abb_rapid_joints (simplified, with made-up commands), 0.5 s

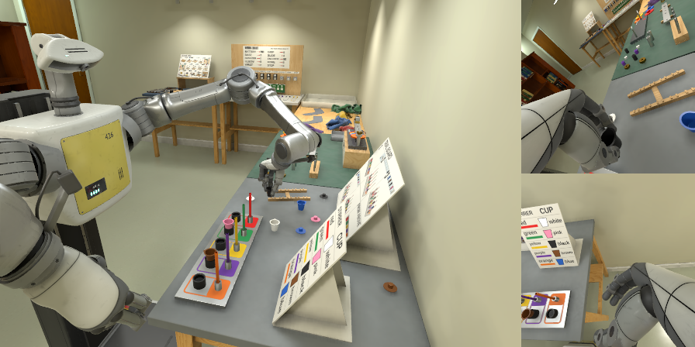R joints 111 111 -115 110 -56 59 -139, 460 -367 221, -26 65 -72, 84 -21 -50, 47, tips 13 19 135, 26 83 135, 7 83 136, -11 44 71. L joints 102 49 -115 80 -68 104 -14, 566 267 100, -10 1 -99, 61 -79 -7, 19, tips 16 -33 134, 26 -68 135, 7 -68 135, -11 -43 67. Torso joints 636. Base. Camera 748 -661 579, -21 89 -40, 97 24 1
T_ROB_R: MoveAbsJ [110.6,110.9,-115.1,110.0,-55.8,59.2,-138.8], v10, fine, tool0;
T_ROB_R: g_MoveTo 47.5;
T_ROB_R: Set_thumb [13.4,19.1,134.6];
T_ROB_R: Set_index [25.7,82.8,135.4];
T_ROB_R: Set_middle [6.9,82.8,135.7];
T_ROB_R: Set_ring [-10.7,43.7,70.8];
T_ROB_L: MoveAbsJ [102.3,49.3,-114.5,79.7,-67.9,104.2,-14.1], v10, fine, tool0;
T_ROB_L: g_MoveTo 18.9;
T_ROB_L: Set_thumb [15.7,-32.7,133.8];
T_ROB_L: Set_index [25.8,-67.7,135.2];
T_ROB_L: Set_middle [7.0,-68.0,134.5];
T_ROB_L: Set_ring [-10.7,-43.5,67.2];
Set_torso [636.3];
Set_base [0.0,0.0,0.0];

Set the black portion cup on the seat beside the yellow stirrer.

T_ROB_R: MoveAbsJ [110.6,110.8,-115.1,109.9,-55.8,59.2,-138.7], v10, fine, tool0;
T_ROB_R: g_MoveTo 47.7;
T_ROB_R: Set_thumb [13.8,18.9,134.7];
T_ROB_R: Set_index [25.7,82.5,135.4];
T_ROB_R: Set_middle [6.9,82.4,135.7];
T_ROB_R: Set_ring [-10.7,43.7,70.9];
T_ROB_L: MoveAbsJ [113.5,46.2,-114.9,91.0,-69.9,103.6,-22.2], v200, fine, tool0;
T_ROB_L: g_MoveTo 17.4;
T_ROB_L: Set_thumb [15.6,-33.6,133.9];
T_ROB_L: Set_index [24.8,-66.6,135.0];
T_ROB_L: Set_middle [7.0,-67.0,134.6];
T_ROB_L: Set_ring [-10.7,-44.8,65.3];
